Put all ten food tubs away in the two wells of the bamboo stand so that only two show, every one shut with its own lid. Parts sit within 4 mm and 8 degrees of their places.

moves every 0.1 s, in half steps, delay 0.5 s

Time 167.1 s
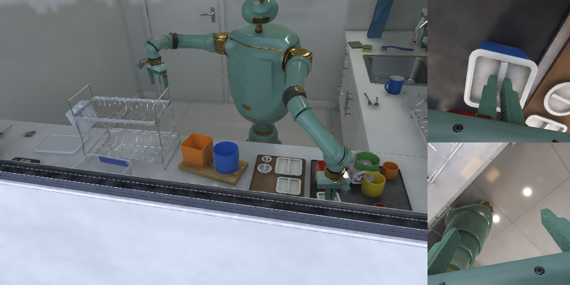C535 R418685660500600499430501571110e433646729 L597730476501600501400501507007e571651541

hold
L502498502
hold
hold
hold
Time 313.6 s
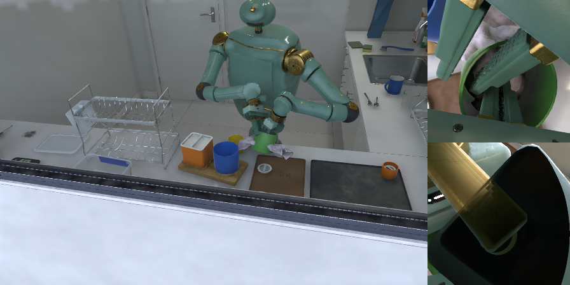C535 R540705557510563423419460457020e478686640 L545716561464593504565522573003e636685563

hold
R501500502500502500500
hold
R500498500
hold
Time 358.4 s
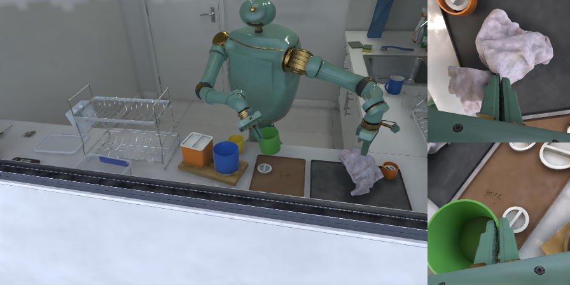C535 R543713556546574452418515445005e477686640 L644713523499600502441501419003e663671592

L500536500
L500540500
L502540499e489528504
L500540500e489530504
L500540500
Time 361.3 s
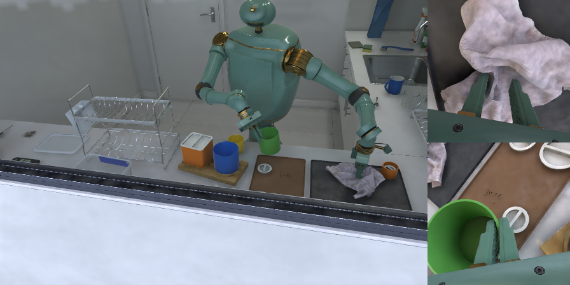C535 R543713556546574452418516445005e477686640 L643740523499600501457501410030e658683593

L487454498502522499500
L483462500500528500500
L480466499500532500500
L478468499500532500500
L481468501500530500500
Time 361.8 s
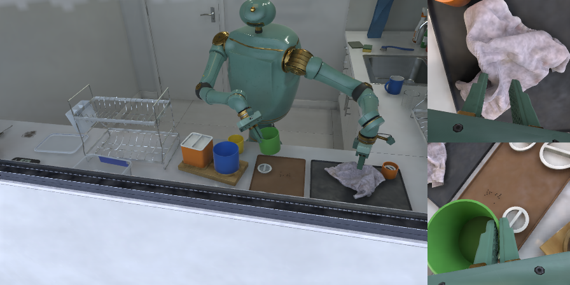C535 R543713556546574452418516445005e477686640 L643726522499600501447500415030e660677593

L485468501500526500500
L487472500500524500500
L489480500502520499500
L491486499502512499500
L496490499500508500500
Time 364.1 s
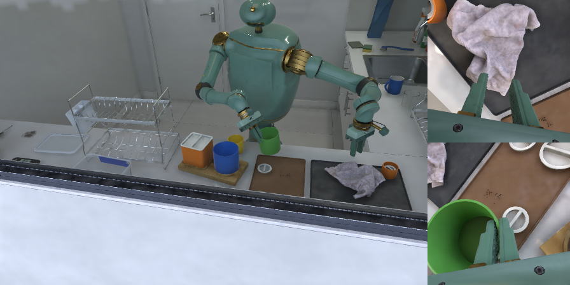C535 R543713556546574452418515445005e477686640 L635710521500600502415501448030e662669587

R448478551498504511500
R445484548499504509500
R438488546498504507500
R434494541
R431498540500504500500
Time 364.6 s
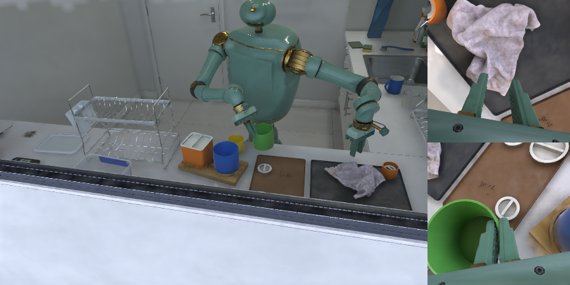C535 R535710564541576450416509446005e468686645 L635710521500600502415501448030e662669587

R430498536502506499500
R433500533e464500554
R433500533500504500500e467502557
R432498535500504500500e469498560
R430502536500504500500
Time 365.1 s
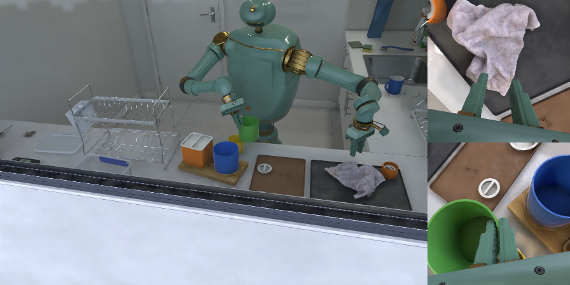C535 R519706576534577446414502449005e454683656 L635710521500600502415501448030e662669587

R432510535500506500500
R433516531
R437520525500504500500
R443524519
R452530515502504499500
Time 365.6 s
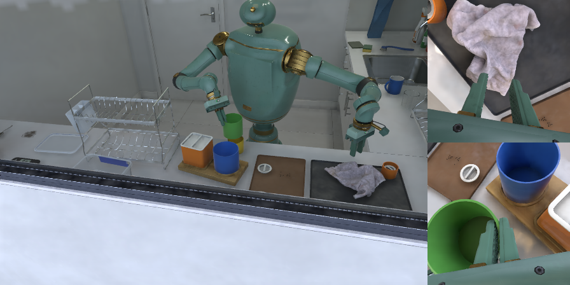C535 R499706587531578445412502453005e442683675 L635710521500600502415501448030e662669587

R473540508
R492550501
R500554500
R500552500
R498544501
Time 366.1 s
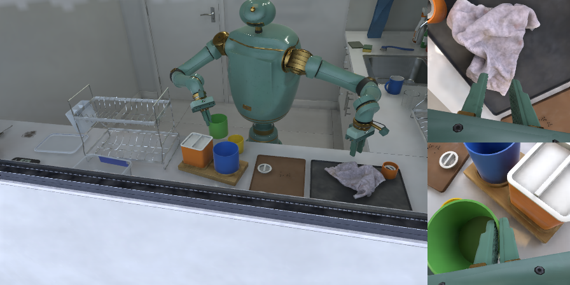C535 R483711593529577444410502456005e439683688 L635710521500600502415501448030e662669587

R499532503
R501520502
R501512502
R501508502
R501506502
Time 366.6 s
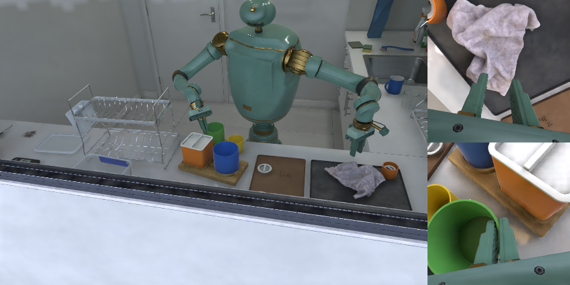C535 R479724594529578444410502457005e442689692 L635710521500600502415501448030e662669587

R501504502
hold
R498500501
hold
hold
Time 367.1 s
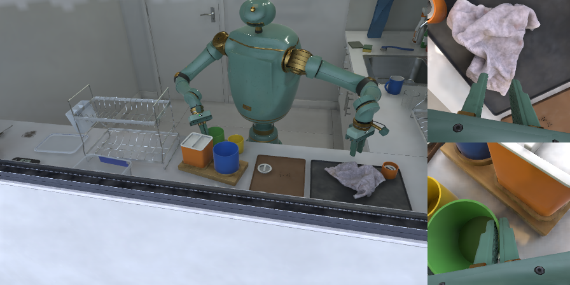C535 R479730594529578444410502457005e443691693 L635710521500600502415501448030e662669587

hold
hold
hold
hold
R500500500499500503517
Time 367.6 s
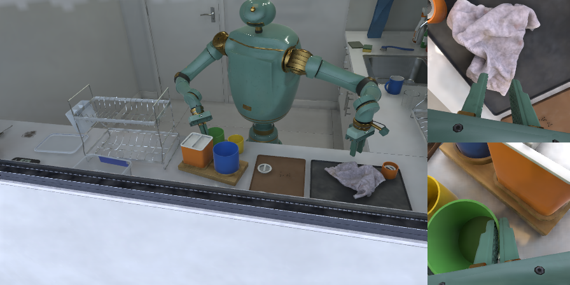C535 R479731594529578444410503457005e443692693 L635710521500600502415501448030e662669587

hold
hold
hold
hold
hold
R501500502
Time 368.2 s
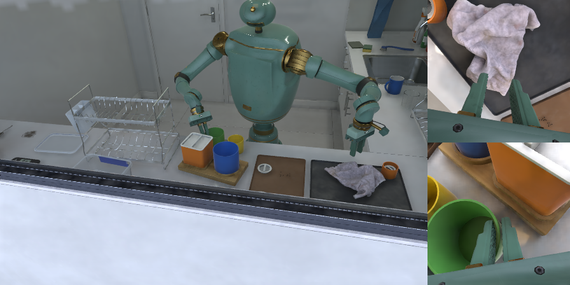C535 R479731594528578444410501457022e443692693 L635710521500600502415501448030e662669587

R501498502
R499494504
R497486510
R495480515
R494476517
R492474520
R492474518
R493478515
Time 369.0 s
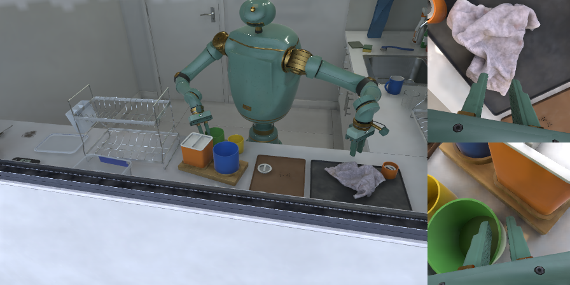C535 R479729595528578444410501457022e443691694 L635710521500600502415501448030e662669587

R494484513
R496488508
R498492505
R499494503
hold
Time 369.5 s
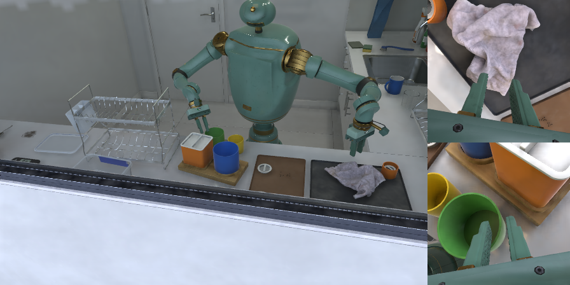C535 R477723599528578444410501457022e440688698 L635710521500600502415501448030e662669587

hold
hold
R488494515502502499500
R474486529502506499500
R461478544500512500500
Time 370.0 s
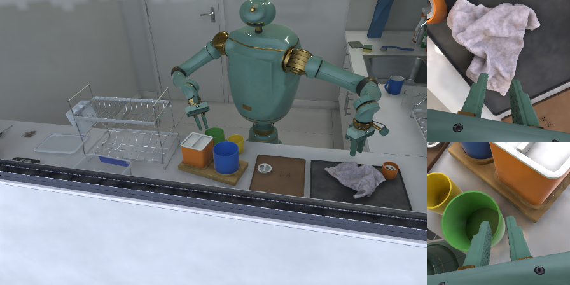C535 R476721601528578444410501457022e439686699 L635710521500600502415501448030e662669587

R452472556502514499500
R450468561502516499500
R448468562503516501500
R446468562503516501500
R442468562502516499500
R443472561502514499500
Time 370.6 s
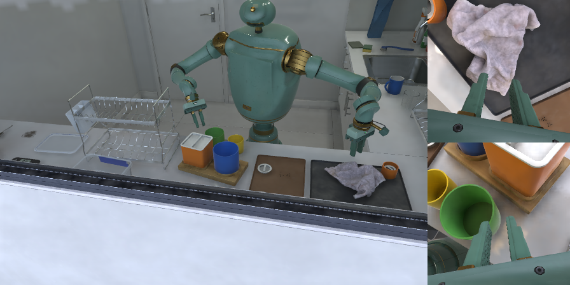C535 R471718607525578443408502462022e437682706 L635710521500600502415501448030e662669587

R445472560503514501500
R445470560503516501500
R446470562502516499500
R449472559502514499500
R452474554503514501500
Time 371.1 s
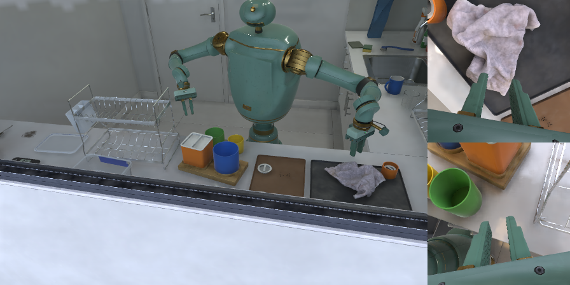C535 R456709623516579441403502476022e436669726 L635710521500600502415501448030e662669587

R459478545503512501500
R468484535502510499500
R479488525502506499500
R488492515500504500500
R494496506
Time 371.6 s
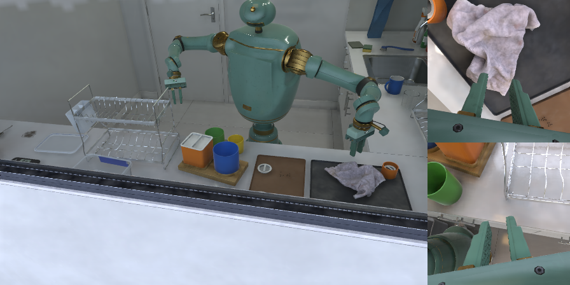C535 R441701640508580441400502490022e441654744 L635710521500600502415501448030e662669587

R499498503
hold
hold
L481504505500506500487e497508497
L457508511501514502500
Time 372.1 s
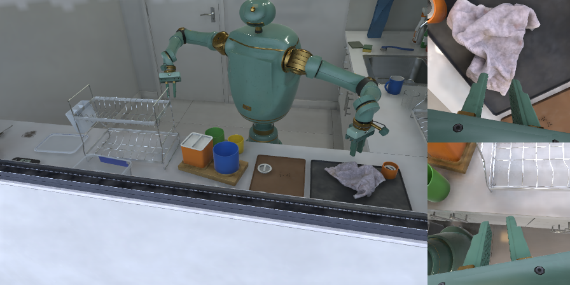C535 R433697648502581441400502499022e446646750 L635710521500600502415501448030e662669587

L434514518500522500500
L418518521500526500500
L411520524501528502500
L411520524501530502500
R500500500 L409520525501530502500e480496463
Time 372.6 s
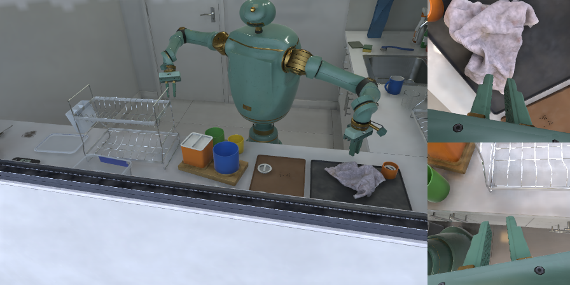C535 R433697649502581441400502499022e446646751 L630711522500600502412501453017e661670586

L407520525501530502500e475490456
L408518523501530502500e473478448
L406520522501528502500
L406524523501524502500
L409526525499520503500
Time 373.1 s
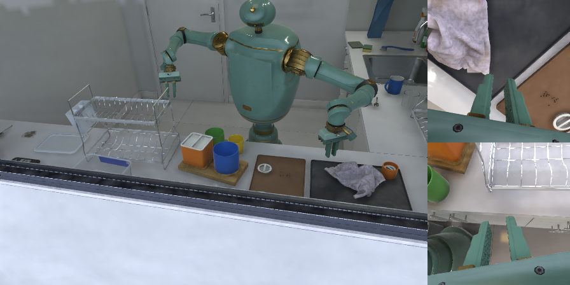C535 R433697649502581441400502499022e446646751 L609716528501600502403501475017e659669581

L416530526499516503500
L420534527499514503500e383366419
L416536526499516503500e372418436
L415534529501516504500e380466452
L416532526501516504500e381478465
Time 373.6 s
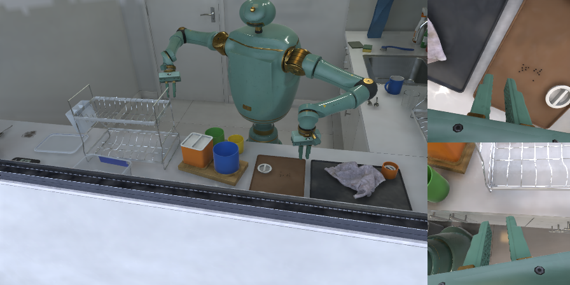C535 R433697649502581441400502499022e446645751 L583723534501600502400501500017e650659564

L420530527501514504500e382482475
L434524522501512502500
L449516517499510503500
L466512512499506503500
L477508508501504502500
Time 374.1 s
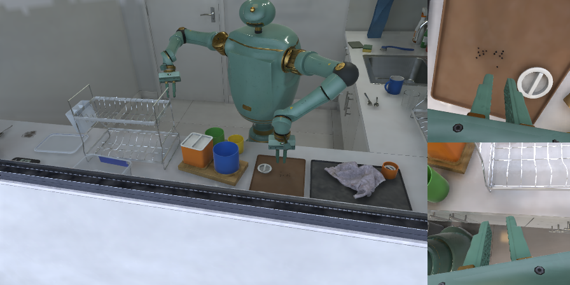C535 R433697649502581441400502499022e446645750 L558733542502600502401502516017e612630542

L487504505
hold
hold
hold
hold
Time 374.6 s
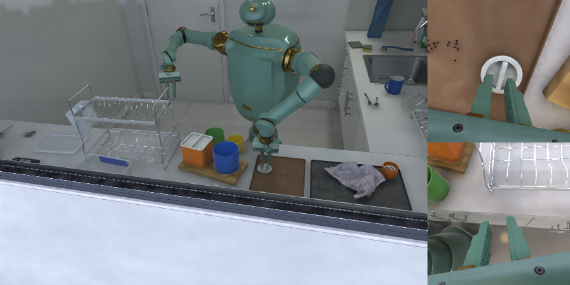C535 R433697649502581441400502499022e446645750 L546738546502600501403501524017e596630539

hold
hold
hold
hold
hold
hold
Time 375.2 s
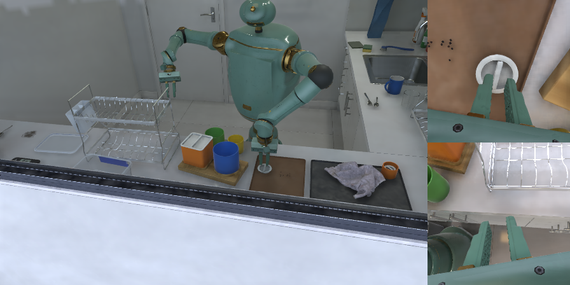C535 R433697649502581441400502499022e446645751 L545738546501600502403501524017e594630539

hold
L502506499
L504516501
L506522500498498501500
L504526501
L504522501
L502514499
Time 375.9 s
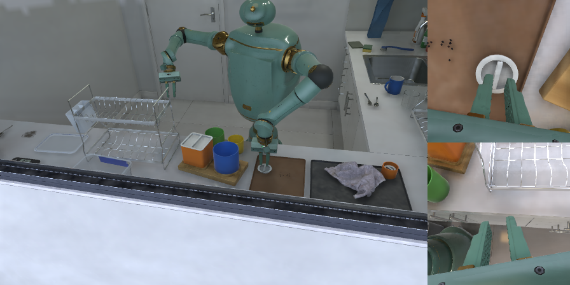C535 R433697649502581441400502499022e446645751 L545738546501600502403501524017e594630539

L501510502e489500500
L501508502e487496500
L500504500e490496502
L500502500e494498500
Le496500501
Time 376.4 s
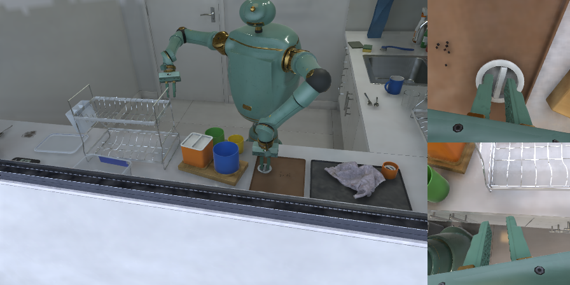C535 R433697649502581441400502499022e446645751 L546744546501600501403501523017e592634539

hold
hold
hold
hold
hold
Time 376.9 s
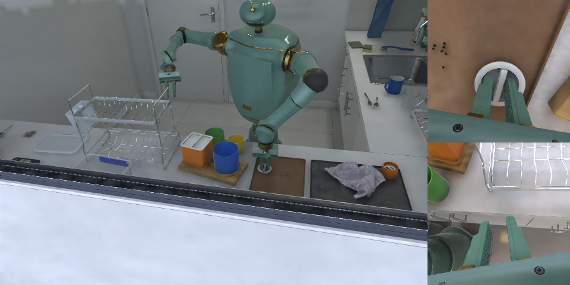C535 R433697649502581441400502499022e446645751 L546746546501600501403501523017e590633539

L500500500500500500483
hold
hold
hold
hold
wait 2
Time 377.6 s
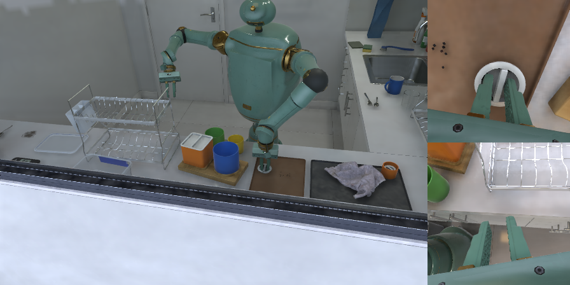C535 R433697649502581441400502499022e446645750 L546746546501600501403501523017e589633539

hold
L501490502
L503478501
L502466499
L502454499
L507432489
L515414482e559452515
L518406479
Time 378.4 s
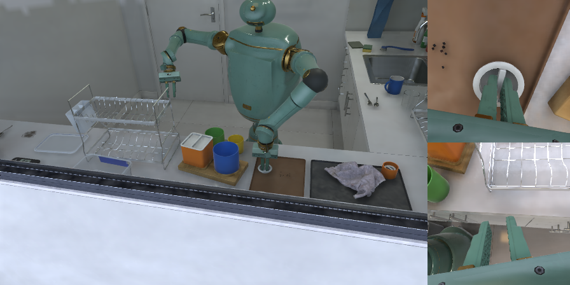C535 R433697649502581441400502499022e446645750 L546745546501600501403501523007e590633539

L517406477
L523412475
L536424470501498497500
L556442460501492497500e579498524
L574458452499490498500
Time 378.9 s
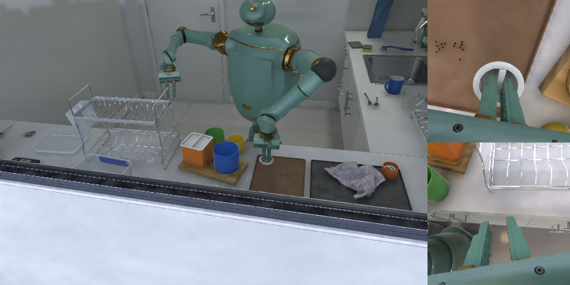C535 R433697649502581441400502499022e446645750 L547730544500600501403500523007e599623541

L581466449499488498500
L584464450499488498500
L582466451499488498500
L580468450501488497500
L583474453501488496500
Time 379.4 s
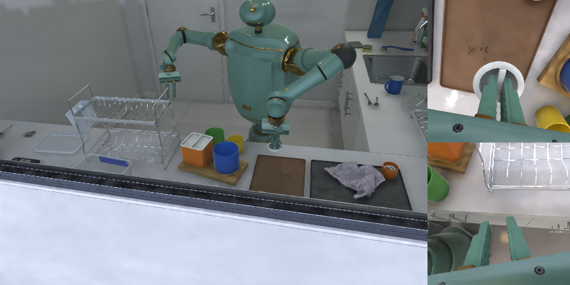C535 R433697649502581441400502499022e446645751 L556708536500600501402500521007e618616548

L589480457499488496500
L597488467499486498500
L603498478499484498500
L604504481499484498500
L605506483499484498500
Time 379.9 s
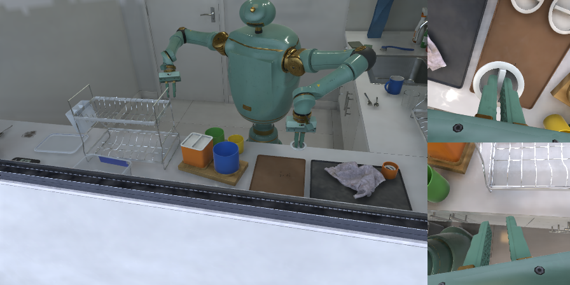C535 R433697649502581441400502499022e446645751 L580698521499600502400499509007e641622559

L603504484499484498500
L601502485499484498500
L599502485501486497500
L600504487501486497500
L596514499499486498500
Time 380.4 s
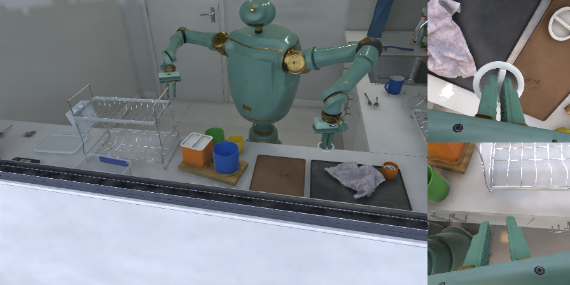C535 R433697649502581441400502499022e446645751 L604696515500600501400500498007e647617568

L591524511499486498500
L589530523500488500500
L589534529500488500500
L588538532499488498500
L586538532499488498500
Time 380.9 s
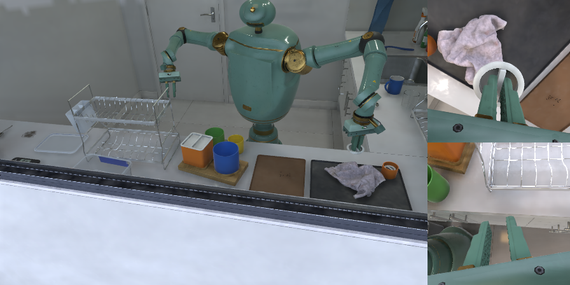C535 R433697649502581441400502499022e446645751 L631698511500600502401500483007e652615575

L584538533499488498500
L582540532500490500500
L563552526500492500500
L546564522
L530562517499498498500
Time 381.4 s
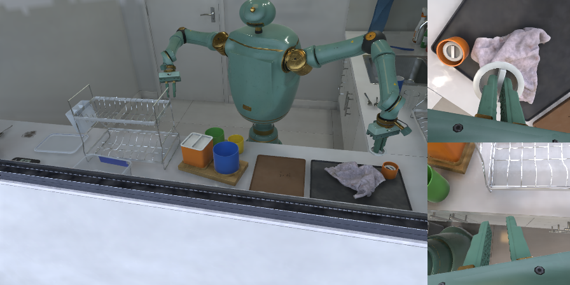C535 R433697649502581441400502499022e446645751 L656707518500600502404500472007e656616581

L517554513
L512538509
L506524504
L503510501
hold
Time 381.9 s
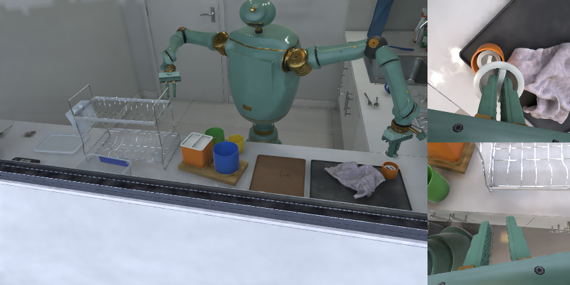C535 R433697649502581441400502499022e446645751 L675721526499600502407500464007e660623583

hold
hold
hold
L502504499
L502510499
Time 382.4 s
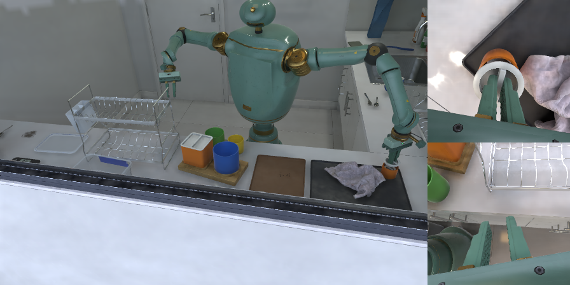C535 R433697649502581441400502499022e446646751 L678730528500600501407501464007e661628581

L501514497
L499514498
L499512498
L502510499
L501508502
L499508503
L500508500
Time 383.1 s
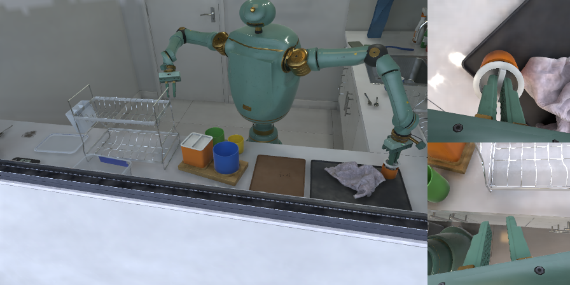C535 R433697649502581441400502499022e446646751 L679732527500600501407500464007e660630580

L499506498
L500504500
L500504500
hold
hold
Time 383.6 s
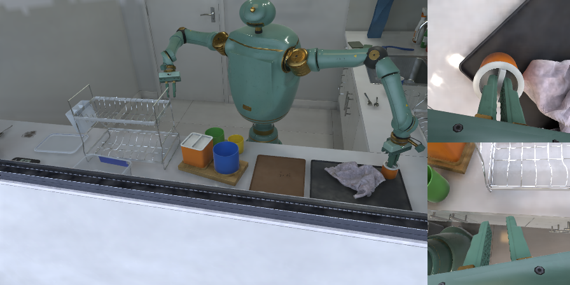C535 R433697649502581441400502499022e446646751 L678735527500600501407501464007e660631579

hold
L500506500
hold
L500508500
L500510500
L500512500
L500514500
hold
L501514497
hold
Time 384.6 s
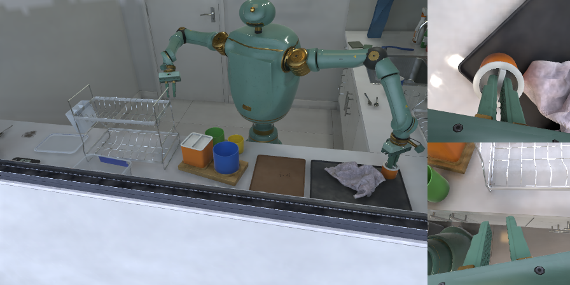C535 R433697649502581441400502499022e446646751 L678736527500600501407501463007e660632579

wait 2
L501510497
L501504497
L502498499
L502490499
L500482500
L499480503
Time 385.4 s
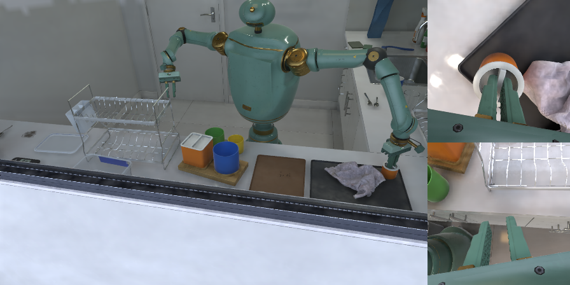C535 R432697649502581441400502499022e446646751 L678736527500600501407501463007e660632578

L500484500
L500488500
L500492500
L500494500
hold
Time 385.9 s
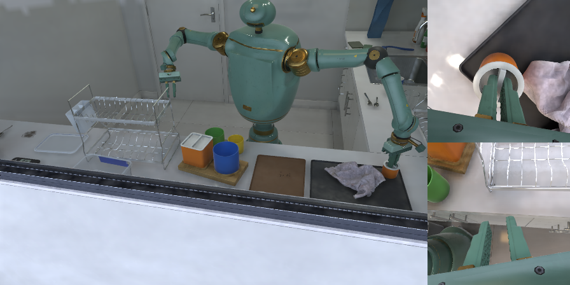C535 R433697649502581441400502499022e446646751 L679734527500600501407501464007e660631579

hold
hold
L496486501
L492470501500502500500
L485454501
